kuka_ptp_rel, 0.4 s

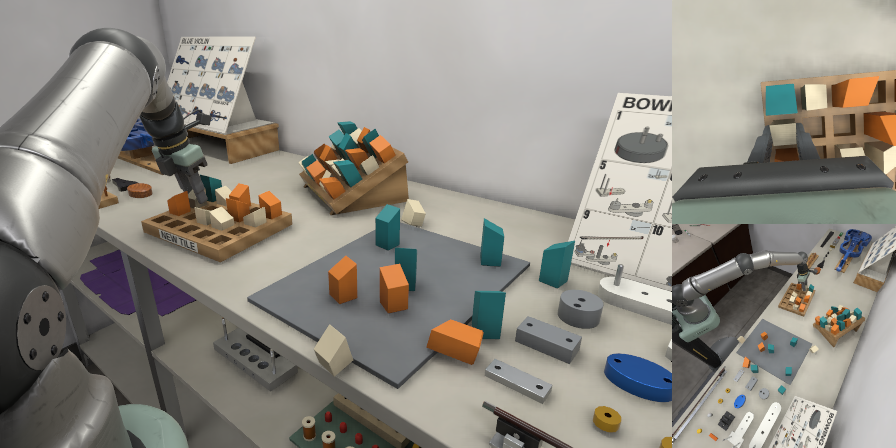R joints 19 68 19 43 -31 63 59, 767 -202 52, 12 -21 -97, -86 -51 0, 31. Torso joints 544. Base. Camera -256 -128 406, 85 -34 -41, -38 -92 -4

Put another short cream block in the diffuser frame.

PTP_REL {A1 -0.03, A2 0.48, A3 -0.14, A4 -0.04, A5 -0.02, A6 -0.45, A7 0.07}
GRIP(0.2)
